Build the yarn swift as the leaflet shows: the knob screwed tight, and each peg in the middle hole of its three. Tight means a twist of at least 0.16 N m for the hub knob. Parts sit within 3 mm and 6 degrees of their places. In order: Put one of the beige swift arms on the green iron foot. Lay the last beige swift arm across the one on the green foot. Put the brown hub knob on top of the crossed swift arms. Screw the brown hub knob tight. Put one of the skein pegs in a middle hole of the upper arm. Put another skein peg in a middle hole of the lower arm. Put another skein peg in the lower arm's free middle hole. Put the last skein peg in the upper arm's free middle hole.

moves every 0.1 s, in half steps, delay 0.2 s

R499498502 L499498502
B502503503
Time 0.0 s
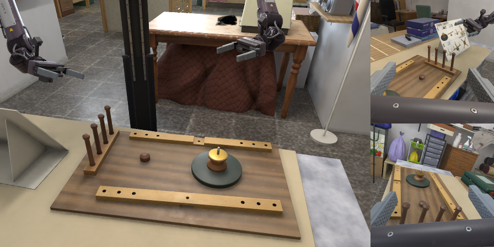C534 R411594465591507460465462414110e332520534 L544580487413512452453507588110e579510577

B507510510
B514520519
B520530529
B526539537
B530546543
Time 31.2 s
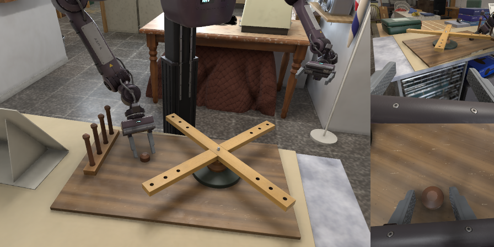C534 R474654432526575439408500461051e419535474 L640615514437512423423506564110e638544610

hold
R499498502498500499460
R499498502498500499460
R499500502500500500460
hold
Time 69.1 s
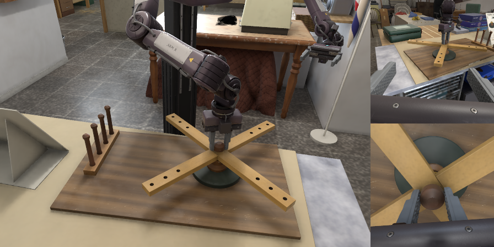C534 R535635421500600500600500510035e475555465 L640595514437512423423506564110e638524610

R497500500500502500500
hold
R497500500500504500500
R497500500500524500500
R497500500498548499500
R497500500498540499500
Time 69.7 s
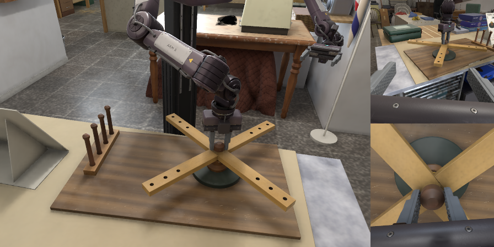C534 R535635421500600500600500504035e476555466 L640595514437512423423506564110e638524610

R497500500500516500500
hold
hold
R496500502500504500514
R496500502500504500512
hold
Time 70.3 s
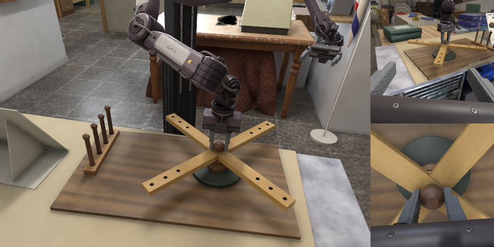C534 R535635421500600500599500483034e476556467 L640595514437512423423506564110e638524610

hold
hold
R499498502
hold
hold
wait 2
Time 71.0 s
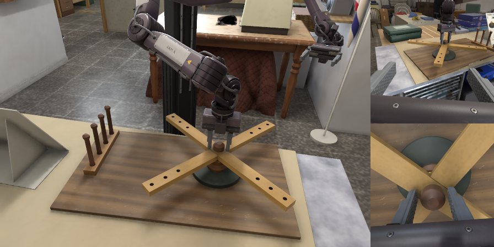C534 R535635421500600500598500482046e476556467 L640595514437512423423506564110e638524610

R497498500
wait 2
R497498500500470500500
R497498500500440500500
R497498500500418500500
R499498502501402498500
R497500500501396498500
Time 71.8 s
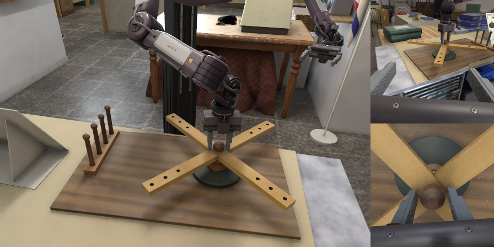C534 R535635421500600500598500522046e475554465 L640595514437512423423506564110e638524610

R497498500500396500500
R499498502500396500500
R497498500500396500500
R497498500500396500500
R496498502500394500500
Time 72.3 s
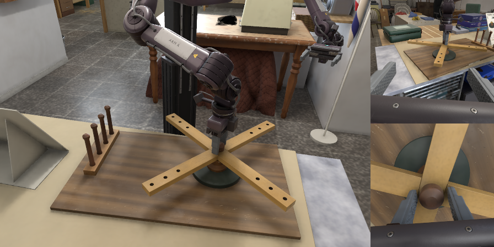C534 R535635421500600500534500594046e474549460 L640595514437512423423506564110e638524610

R497498500500394500500
R497500500501396498500
R499500502501396498500
R497498500497396500500
R497498498487396508500
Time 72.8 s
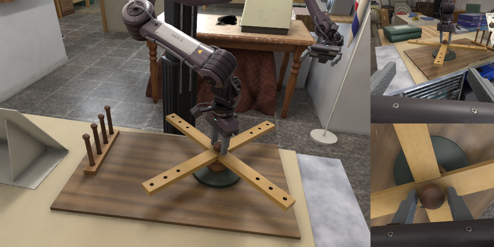C534 R535635421500600500438500579046e474544457 L640595514437512423423506564110e638524610

R495492494474396511500
R498466493470394507500
R498436493468396503500
R482418504467406498500
R461416518467416490503
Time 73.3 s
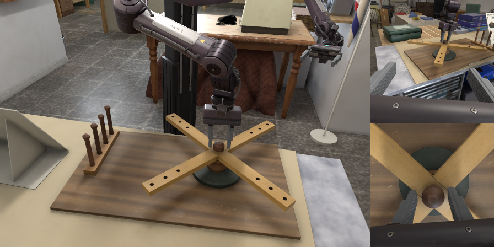C534 R535627420503597477401500489046e463537454 L640595514437512423423506564110e638524610

R431444538471434486500
R408476553473454482500
R401490556474474481500
R403492552474492481503
R406494549476500482495
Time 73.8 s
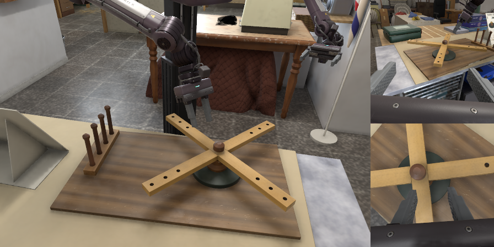C534 R516615430531586459421500439049e426517467 L639595514437512423423507564110e638524610

R407494548477500480500
R401494548481500486494
R390496553490502493505
R387500558
R387500560498500499500
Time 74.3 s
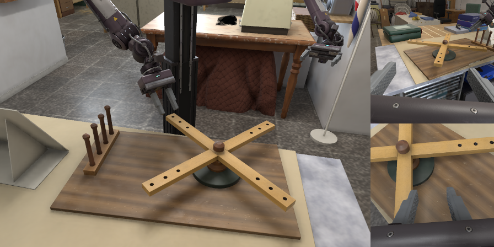C534 R489613444542573446421500439043e414501479 L640595514437512423423506564110e638524610

R388500563e492464521
R386500562e494474518
R387500560500500500503e500482507
R389502562
R390504560500500500494
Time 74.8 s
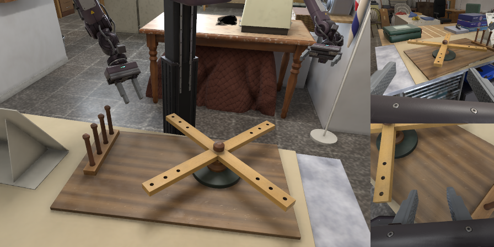C534 R458612461542573446421500439046e413491484 L640595514437512423423506564110e638524610

R391508558
R407524548
R431544528500500500504
R463552510
R490546497
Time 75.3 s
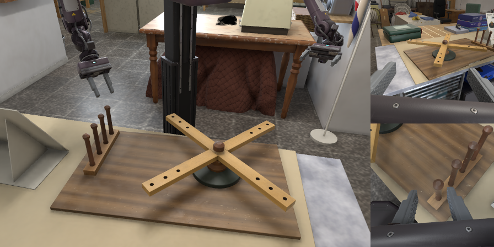C534 R432617474542573446421500438040e413501481 L640595514437512423423506564110e638524610

R503530492
R504514495
hold
hold
hold
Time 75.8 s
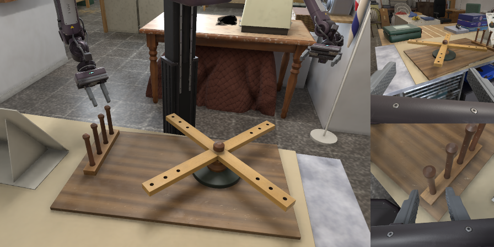C534 R431624472542573446421500439040e414509480 L640595514437512423423506564110e638524610

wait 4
R500500503
hold
hold
R500498503
hold
R500502500
R510512487
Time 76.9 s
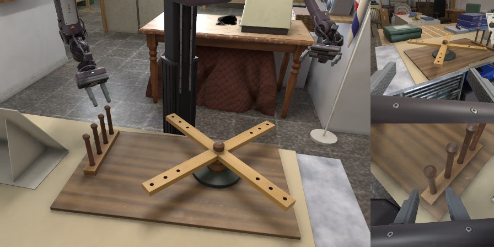C534 R431624473542573446421500439040e414509480 L640595514437512423423506564110e638524610

R521524476
R526530469
R524530468
R519524474
R515516484
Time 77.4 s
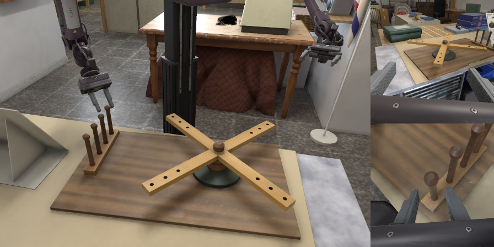C534 R436630467542573446421500439040e415512479 L640595514437512423423506564110e638524610

R506508492
hold
hold
R499500502498500499460
R499500502
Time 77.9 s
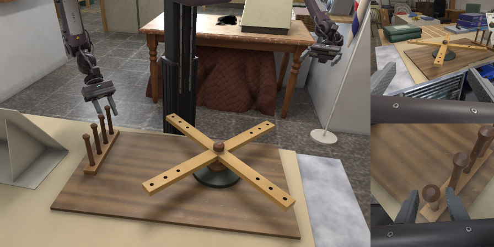C534 R439633464542573446421500439040e415513479 L640595514437512423423506564110e638524610

R499498502500500500500
hold
hold
hold
R499500502
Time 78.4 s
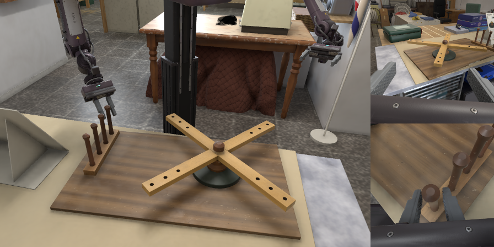C534 R439633464542573446421500439016e416513479 L640595514437512423423506564110e638524610

hold
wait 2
R500468503
R503438500
R518426489
R542428474
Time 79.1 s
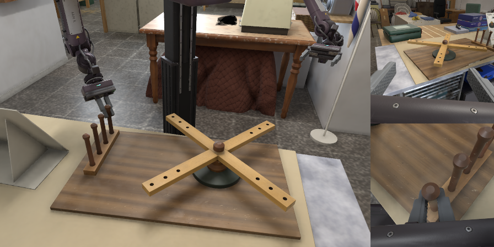C534 R438628463542573446421500439013e414506480 L639595514437512423423506564110e638524610

R564444461
R577462450
R582470444
R582472444
R582472447
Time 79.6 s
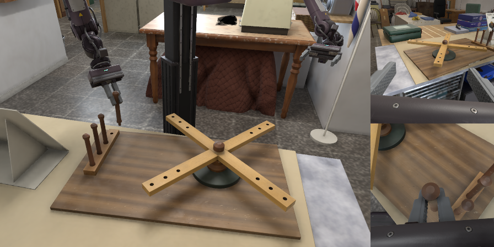C534 R454613453542573445421500439013e413489485 L640595514437512423423506564110e638525610

R582472447
R582474447
R582474447
R584472445
R584474445
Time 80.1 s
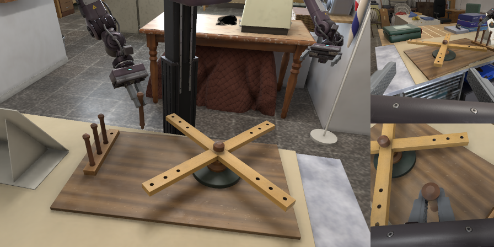C534 R478606438542573446421500439013e413490484 L640595514437512423423506564110e638524610

R584478445
R584482445
R585486444
R585490444
R585494444
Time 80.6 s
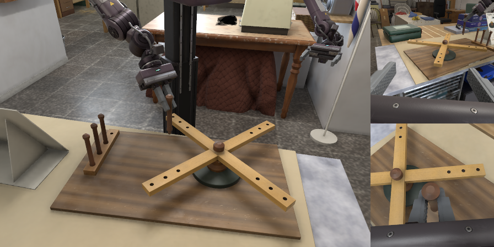C534 R502601422542573446421500439013e416503477 L640595514437512423423506564110e638524610

R584498445
R586502445
R585504446
R585504446
R585504444e581544456
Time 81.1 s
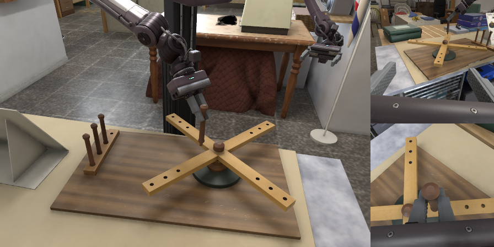C534 R527600406542573446421500438013e430522464 L640595514437512423423506564110e638524610

R584504445
R584504445
R584508445
R582510447
R573518452
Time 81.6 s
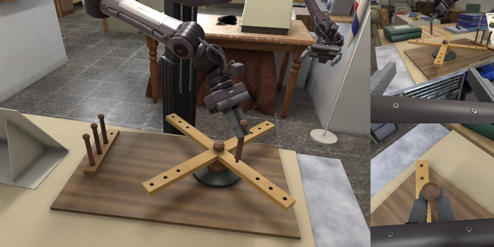C534 R551602390542573446421500438013e454532454 L640595514437512423423506564110e638524610

R560526460
R536532475
R514530488
R500518497
hold
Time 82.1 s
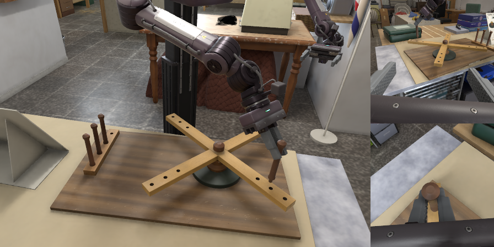C534 R568609379542573446421500438013e473537452 L640595514437512423423506564110e638524610

hold
hold
hold
hold
hold
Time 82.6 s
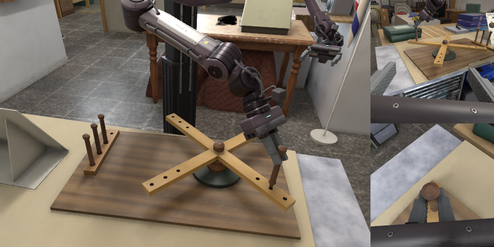C534 R568611379542573446421500438013e474537452 L640595514437512423423506564110e638524610

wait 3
R497502500
R497506500
R496508502
R496508502
R496510502
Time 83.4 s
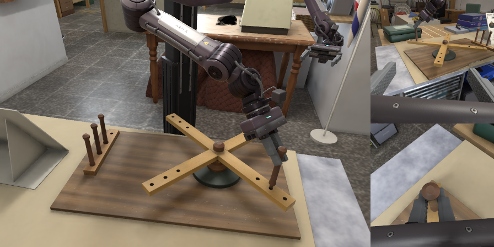C534 R568612379542573446421500438013e474538453 L640595514437512423423506564110e638524610

R496510502
R496510502
R496510502
R497508500
R497504500
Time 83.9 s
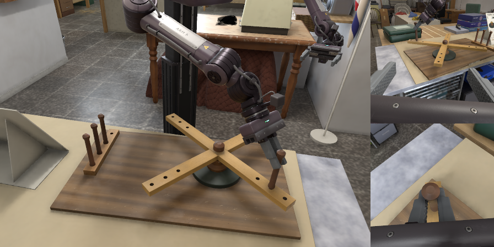C534 R568615379542572446421500438013e475539453 L640595514437512423423506564110e638524610

hold
hold
R496498502500500500526
hold
hold
hold
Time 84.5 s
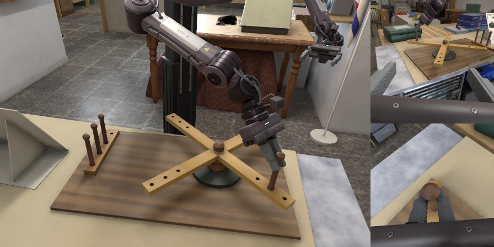C534 R568616379542573446421500438017e475539453 L640595514437512423423506564110e638524610

hold
hold
hold
R499498502
hold
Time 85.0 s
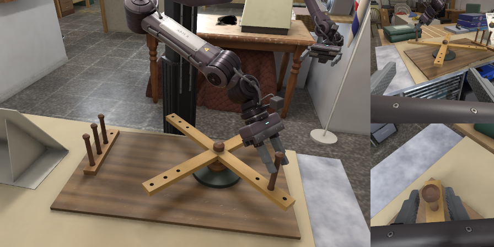C534 R568616379542573446421500438039e475539453 L640595514437512423423506564110e638524610

hold
hold
R482484521
R462470544
R444468561501504498500
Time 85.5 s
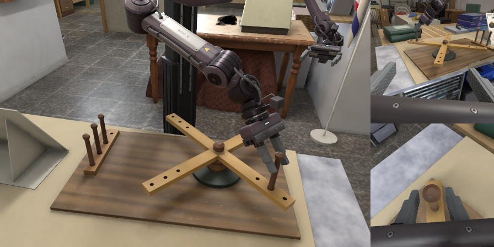C534 R567615381542573446421500438039e473539453 L640595514437512423423506564110e638524610

R436470572501506498500
R431482576500510500500
R428496576500514500500
R426506575500516500500
R426510575500516500500
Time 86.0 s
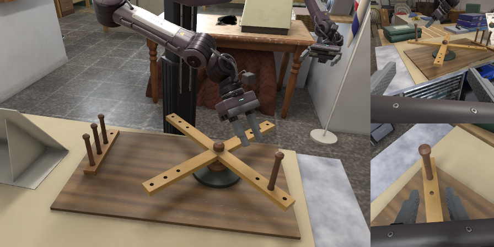C534 R550609400538573443417500445039e450535457 L640595514437512423423506564110e638524610

R426514575502516501500
R425514574502516501500
R425512574501516498500
R425514576501516498500
R423512572500518500500
